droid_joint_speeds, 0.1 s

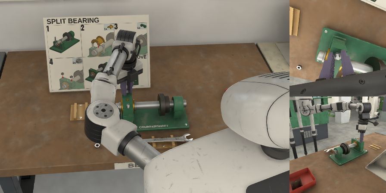R joints -35 97 91 71 -97 -91 -52, 865 -10 997, 0 0 -100, 27 -96 0, 16. Torso joints 686. Camera -80 343 1908, 67 -30 -68, -39 -92 3

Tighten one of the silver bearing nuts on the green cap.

[0.00, 0.00, -0.01, 0.00, 0.00, -0.01, 1.94, 1.00, -0.002]
